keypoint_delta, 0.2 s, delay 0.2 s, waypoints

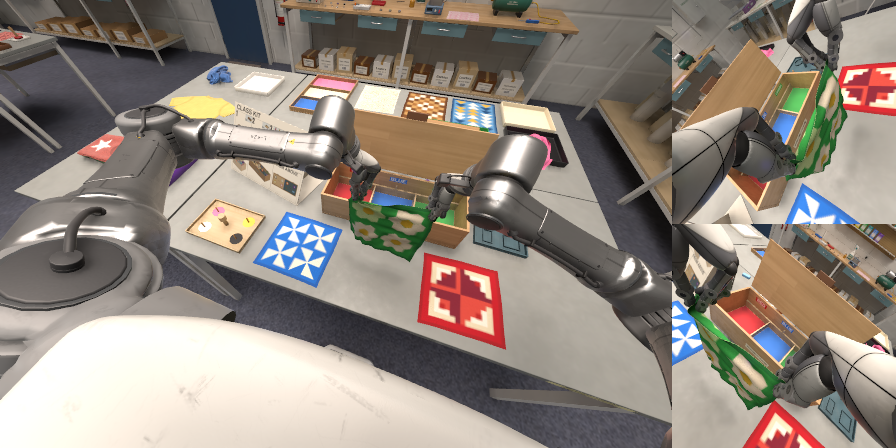R 248 454 354, -10 98 -16, 9 17 98, 0, tips 17 43 135, 27 53 135, 7 51 136, -12 51 131. L 61 455 421, -14 98 -11, -81 -18 -56, 0, tips 17 -42 135, 25 -55 136, 6 -55 136, -11 -51 132. Base. Head 20 54. Camera 743, 0 82 58, 100 0 0

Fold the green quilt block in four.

R501501500499499496500501505t502518493i496490496m499495497 L499499500500501501500501501t503478492i497513495m500507497 B499500500 E500499
